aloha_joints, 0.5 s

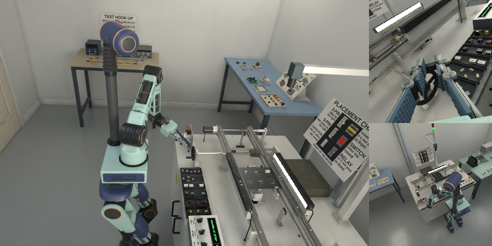R joints -73 51 2 116 -60 83 -5, 332 212 145, 70 -67 -26, -71 -70 -10, 19. Torso joints 377. Base. Camera 118 -1007 1066, 13 84 -53, 99 -10 9
[-1.276, 0.890, 0.038, 2.027, -1.044, 1.440, -0.079, 0.14, 0.377, 0.000, 0.000, 0.000]

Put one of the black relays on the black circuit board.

[-1.028, 0.360, 0.005, 2.259, -1.067, 1.173, -0.284, 0.07, 0.377, 0.000, 0.000, 0.000]
